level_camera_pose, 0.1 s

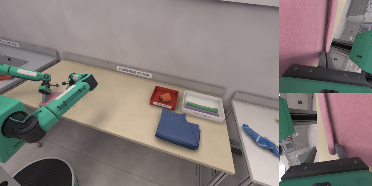R -530 855 917, -12 64 -76, 0 77 64, 64. L -739 876 920, 12 58 -81, -1 -81 -58, 4. Base. Camera 901, 4 62 78, 100 -7 0
R367714479488564424500577564064 L315719480512558419499419442004 B500500500

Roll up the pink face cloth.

R367713482488572431500569572064 L315719480512558419499419442007
